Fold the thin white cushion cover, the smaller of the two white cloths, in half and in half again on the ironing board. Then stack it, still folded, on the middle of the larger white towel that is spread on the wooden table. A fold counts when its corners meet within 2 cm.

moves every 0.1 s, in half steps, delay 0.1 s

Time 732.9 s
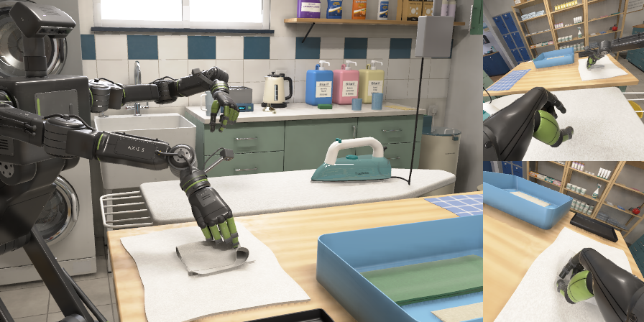C514 R496613505535593506535493407000t516540621i517556622m507544568r490540561l479540555e394559535 L481571644476589461436515575017t515476624i515431625m506457574r490460566l479461560e424551730

Rt500496502r500501498l500501498
Ri499502501l500501500
R496498501t499498501i499502501m500500502r499501501l500500501
Ri499501501m500500503r499500503l500500503
Rt500505499i501495499
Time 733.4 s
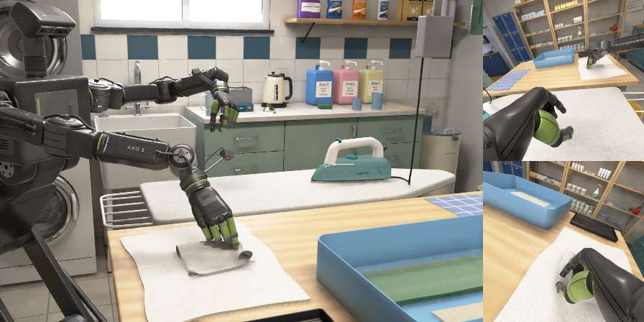C514 R496613505535593507535493407002t516535623i516561625m507544566r490541559l479540554e394559535 L481571644476589461436515575017t515476624i515431625m506457574r490460566l479461560e424551730

R496496499t501512496i502488496m500501500r500501500l501500500
R496494499t501515495i502486495m500501498r500501498l500501498
R496492501m500500497
Rm500500497r500501497l500501498
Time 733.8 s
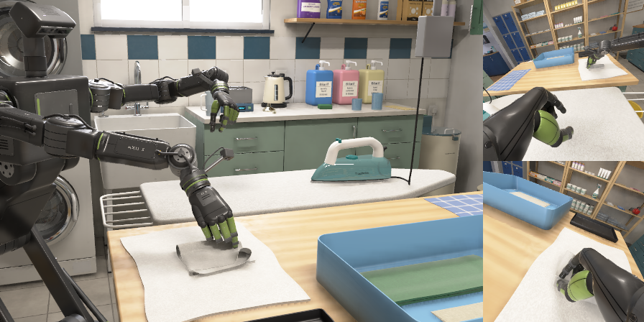C514 R496612505535593507535493407000t516541622i516556623m507545567r490542560l478541554e394559535 L481571644476589461436515575017t515476624i515431625m506457574r490460566l479461560e424551730

R494494499i502490496m500500497l500501498
R494494499r500501498
R496492499i502489496m500501498r500501498l500500498
R496494499
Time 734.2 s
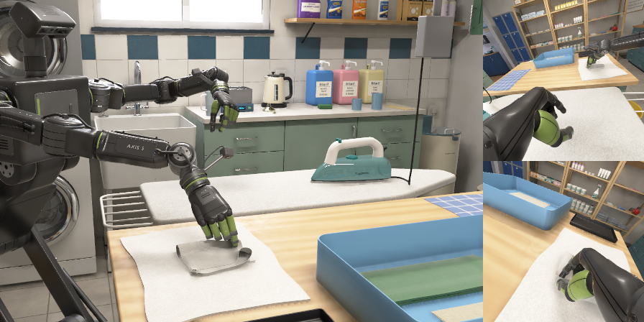C514 R496612505535593507535493407000t516541622i517556624m507545564r490542557l478542552e394559534 L481571644476589461436515575017t515476624i515431625m506457574r490460566l479461560e424551730

Rt501510496
Rt501511496
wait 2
Rt501509497i502490497m500499501l500500501
R496496499t500502499i500496499m499500503r500500503l501498502
Rt500493501i499505501m500497507r500496505l501498504
R496496501t499489502i498508501m499499510r500497509l501498507
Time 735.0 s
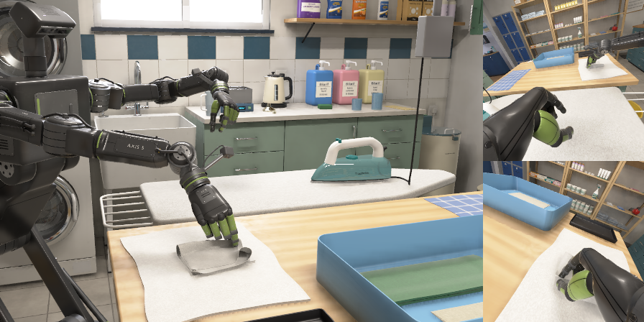C514 R496611505535593507535493407000t516540623i517555624m506545564r490543557l478541552e394559535 L481571644476589461436515575017t515476624i515431625m506457574r490460566l479461560e424551730

Rt499489502i498509502m500499508
Rt499493501i499505501
Rt500498500m500500502l500500502
Rr500500501
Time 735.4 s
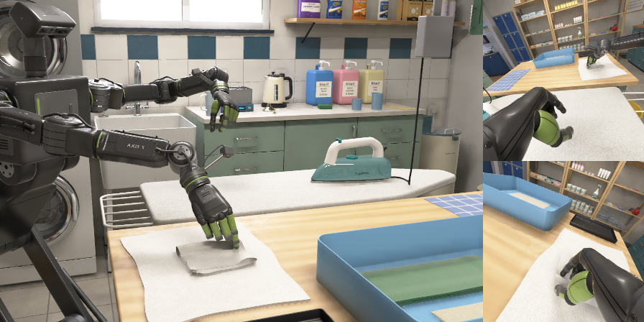C514 R496611505535593507535493407009t515530624i515564626m506543574r490540565l479539559e394559534 L481571644476589461436515575017t515476624i515431625m506457574r490460566l479461560e424551730

R496496499
hold
R496494501
hold
R494494499
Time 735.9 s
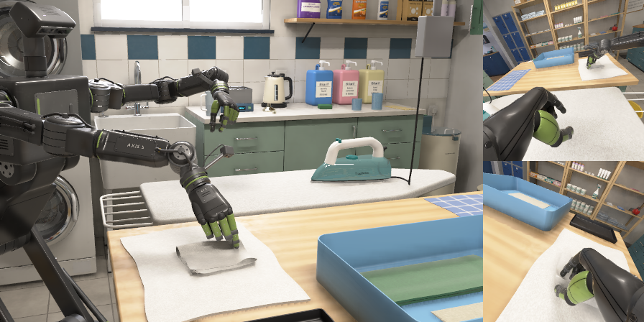C514 R496611505535593507535493407009t515530624i515564626m506543574r490540566l479539559e394558534 L481571644476589461436515575017t515476624i515431625m506457574r490460566l479461560e424551730

R494494499
R496490499
R496484501
R491474502
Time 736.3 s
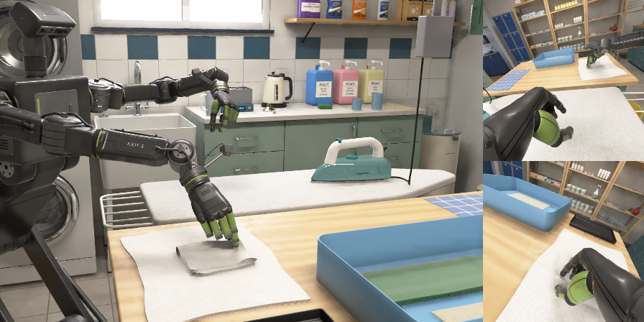C514 R496610505535593506535493407009t515530624i515564626m506543574r490540566l479539559e394558534 L481571644476589461436515575017t515476624i515431625m506457574r490460566l479461560e424551730

R483464503e487470471
R472456507e476460455
R459450512e465462447 Le502504498
R457456512
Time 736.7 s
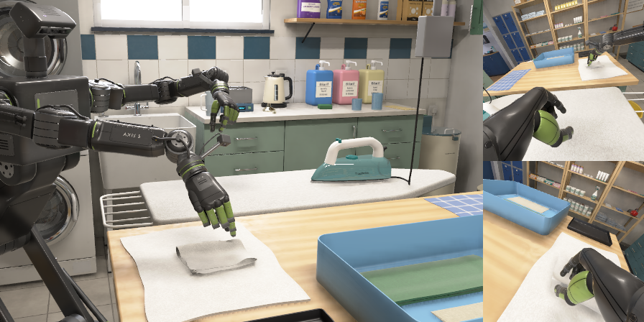C514 R494603506536593506535493407009t515530624i515564626m506543574r490540566l479539559e390552527 L481571644476589461436515575017t515476624i515431625m506457574r490460566l479461560e424552730

R477470506
hold
hold
hold
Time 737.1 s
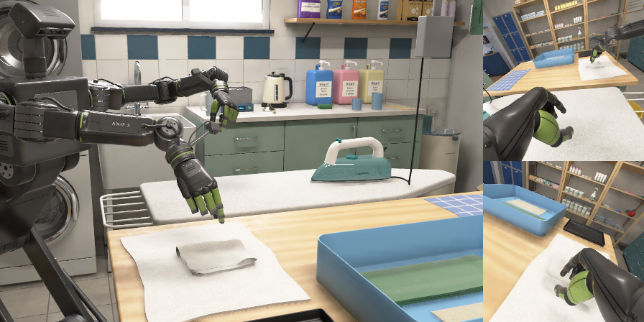C514 R488597507536593506535493407009t515530624i515564626m506543574r490540566l479539559e385548520 L481571644476589461436515575017t515476624i515431625m506457574r490460566l479461560e424552730

hold
hold
R498496498
hold
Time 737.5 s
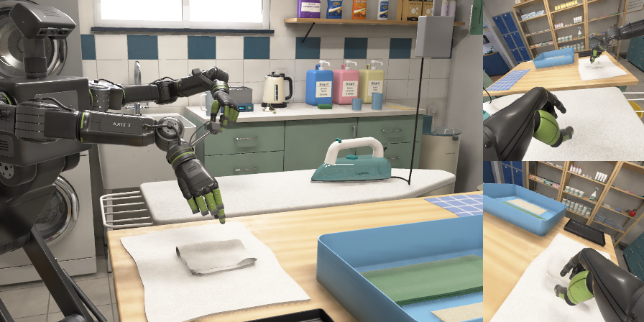C514 R488598507535593506535493407009t515530624i515564626m506543574r490540566l479539559e385548521 L481571644476589461436515575017t515476624i515431625m506457574r490460566l479461560e424552730

hold
hold
hold
R495496495492492498500
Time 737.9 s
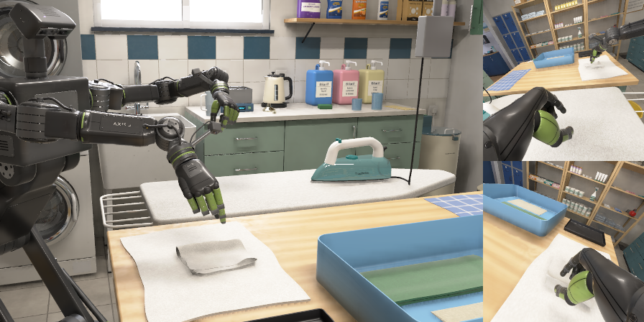C514 R489597507535593507535493407009t515530624i515564626m506543574r490540566l479539559e385548521 L481571644476589461436515575017t515476624i515431625m506457574r490460566l479461560e424552730

R494494489487482495500
R492494486485480493500
R492494486485480493500
R492494486485478493500
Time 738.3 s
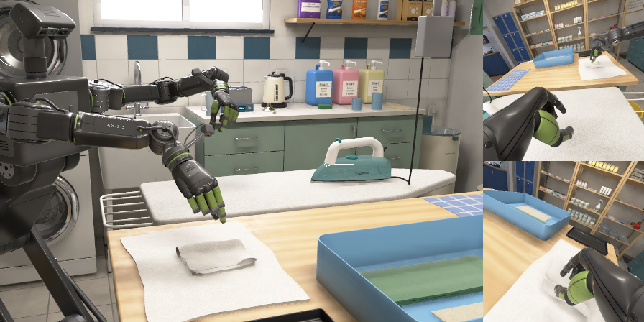C514 R488597505538592502546483413009t515530624i515564626m506543574r490540566l479539559e382548517 L481571644476589461436515575017t515476624i515431625m506457574r490460566l479461560e424552730

R494494487485478495500
R492494486485480495500
R492494488485480493500
R492496486485480493500
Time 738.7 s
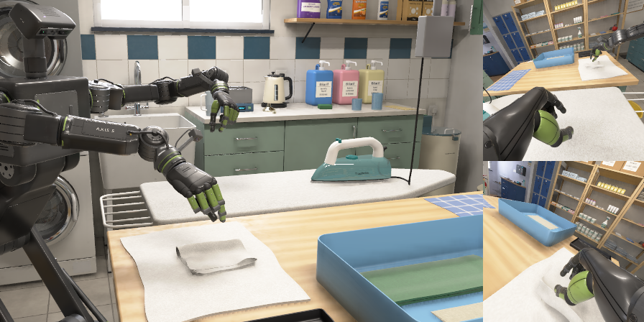C514 R488596502542591498558471424009t515530624i515564626m506543574r490540566l479539559e378548512 L481571644476589461436515575017t515476624i515431625m506457574r490460566l479461560e424552730

R494496487485480493500
R494496487485478493500
R494498489485478493500e482500486
R492498486485480495500
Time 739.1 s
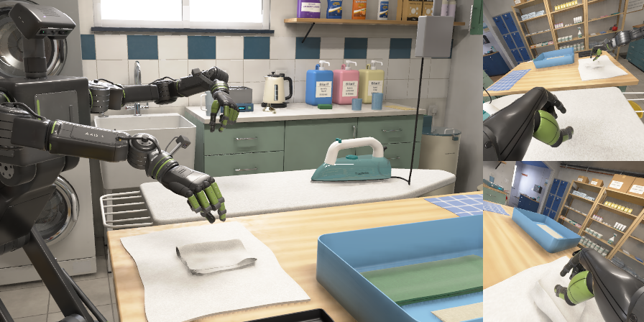C514 R487595499547588494567460438009t515530624i515564626m506543574r490540566l479539559e373549508 L481571644476589461436515575017t515476624i515431625m506457574r490460566l479461560e424552730

R492496486485480493500
R493500484485480493500
R492502486485480493500
R492500486485478493500
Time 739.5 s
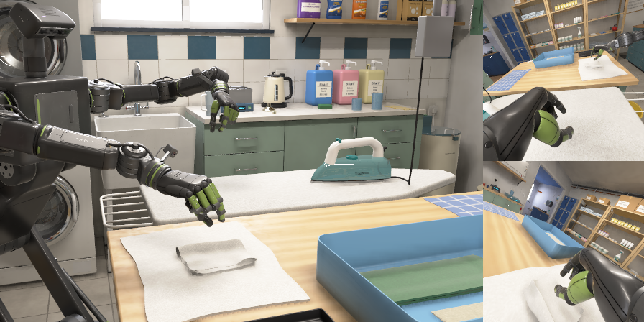C514 R486595496552585492574451453009t515530624i515564626m506543574r490540566l479539559e369550505 L481571644476589461436515575017t515476624i515431625m506457574r490460566l479461560e424552730

R494500487485478495500
R495502485487480495500
R494502487485480493500
R492502486485480493500
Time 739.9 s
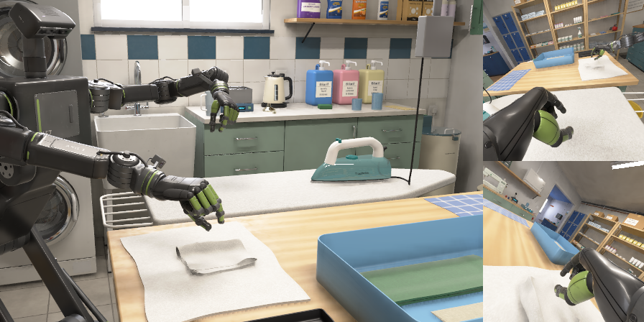C514 R486596494556582491578444472009t515530624i515564626m506543574r490540566l479539559e366552503 L481571644476589461436515575017t515476624i515431625m506457574r490460566l479461560e424552730

R492504486485480493500
R495504485485480493500
R492508486485478493500
R492506486485478493500
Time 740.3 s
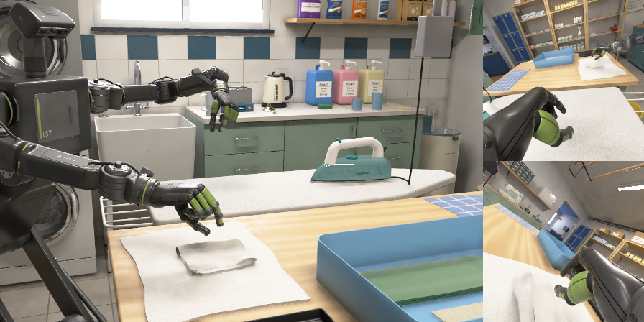C514 R485597491562578490578438491009t515530624i515564626m506543574r490540566l479539559e363557502 L481571644476589461436515575017t515476624i515431625m506457574r490460566l479461560e424552730

R493506484485480493500
R495506485485480493500
R494508487485480493500
R494508487485480493500
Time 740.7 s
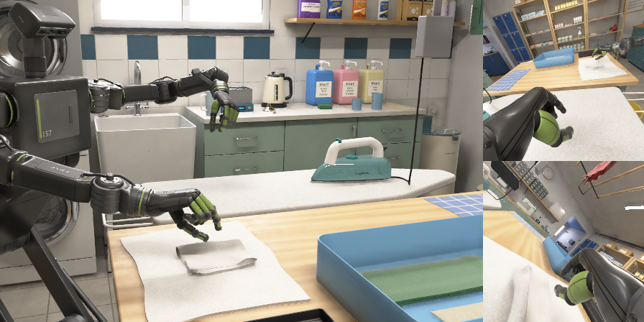C514 R485599488567574492575434510009t515530624i515564626m506543574r490540566l479539559e363563503 L481571644476589461436515575017t515476624i515431625m506457574r490460566l479461560e424552730

R494508487485480495500
R494508487485478495500
R492506486485478493500
R492508486485480493500
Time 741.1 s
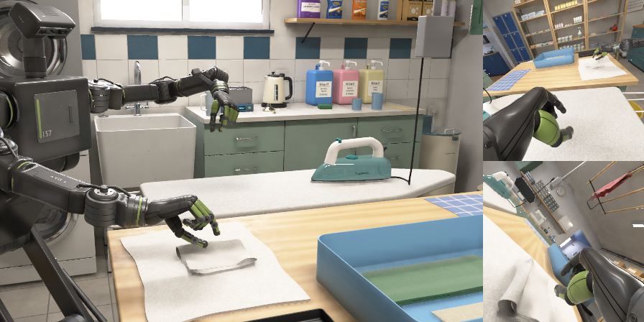C514 R484601485571570494569434529009t515530624i515564626m506543574r490540566l479539559e366566505 L481571644476589461436515575017t515476624i515431625m506457574r490460566l479461560e424552730

R494508489487482495500
R495504495493488497500
hold
hold
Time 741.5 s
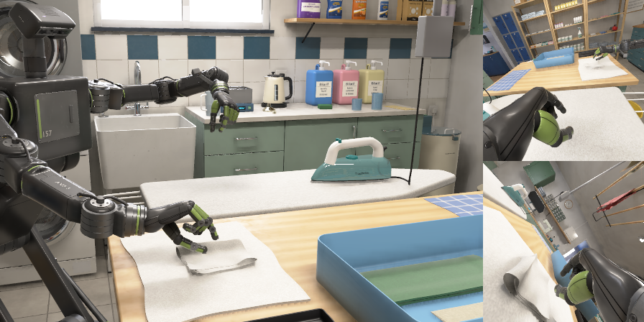C514 R484603483574568497562434542009t515530624i515564626m506543574r490540566l479539559e374568512 L481571644476589461436515575017t515476624i515431625m506457574r490460566l479461560e424552730

R496496499500500500500
hold
hold
R496498501
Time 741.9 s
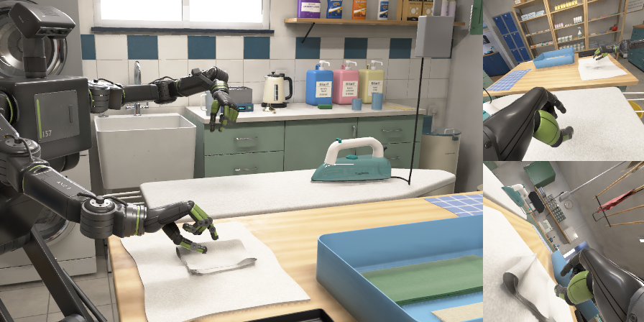C514 R484602483574568497562434542009t515530624i515564626m506543574r490540566l479539559e375568513 L481571644476589461436515575017t515476624i515431625m506457574r490460566l479461560e424552730

hold
R494500501498504502500
R493502503493508507500
R491504502488510510500
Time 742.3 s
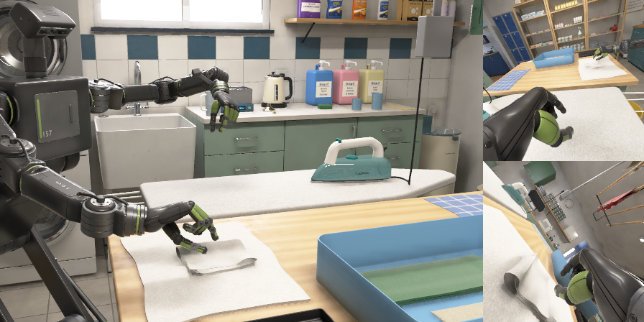C514 R484603483573569494564436542009t515530624i515564626m506543574r490540566l479539559e373568511 L481571644476589461436515575017t515476624i515431625m506457574r490460566l479461560e424552730

R491504502488510510500
R491506502488512508500
R491504502488512508500
R491504504488512510500
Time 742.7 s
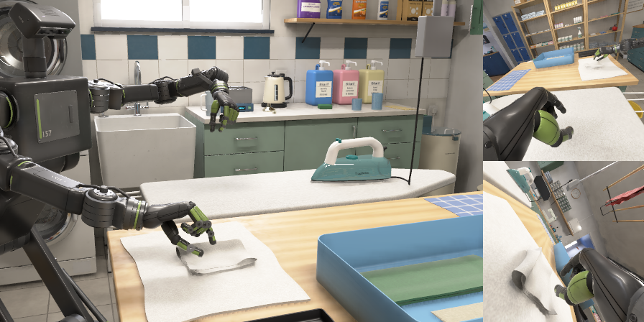C514 R482605483567572482572444541009t515530624i515564626m506543574r490540566l479539559e366566505 L481571644476589461436515575017t515476624i515431625m506457574r490460566l479461560e424552730

R491504502488512510500
R494508501490508508500
R496514501
R498514502
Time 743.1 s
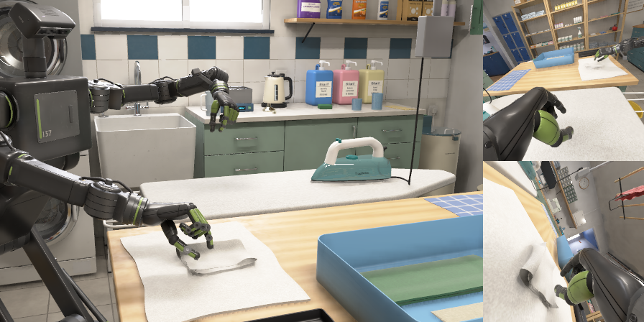C514 R481607483560575472578452540009t515530624i515564626m506543574r490540566l479539559e363561503 L481571644476589461436515575017t515476624i515431625m506457574r490460566l479461560e424552730

R498512500
R498504500
hold
hold
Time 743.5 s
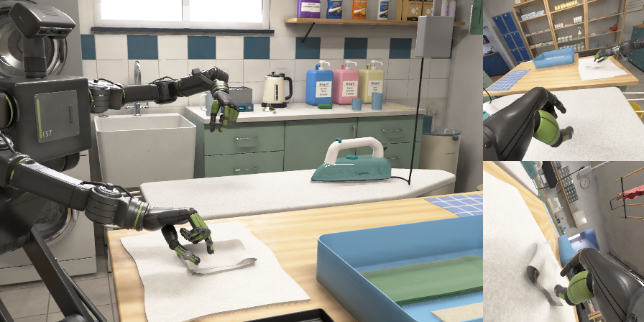C514 R481609483560575472578452540009t515530624i515564626m506543574r490540566l479539559e364563503 L481571644476589461436515575017t515476624i515431625m506457574r490460566l479461560e424552730

R498498500500502500500
hold
R498498502
hold
hold
